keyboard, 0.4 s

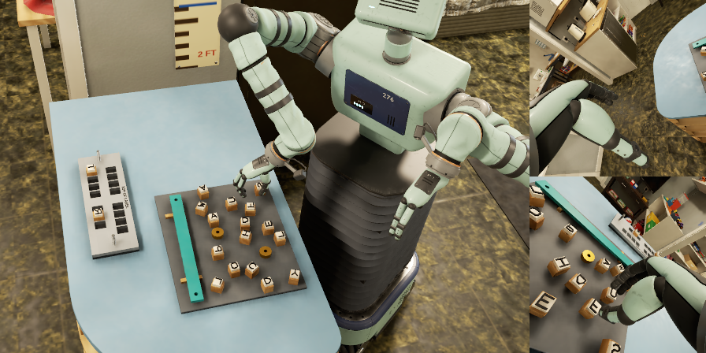R 62 1215 1111, 0 100 0, -99 0 -10, 30, tips 13 18 104, 18 60 105, 3 61 105. L 353 973 841, 0 100 0, 63 0 78, 81, tips 13 10 103, 18 -89 104, 3 -90 105. Base. Camera 1308, 5 72 69, 100 -8 0

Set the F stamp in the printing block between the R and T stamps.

R> a1 f26 w1 e1 j1 x1
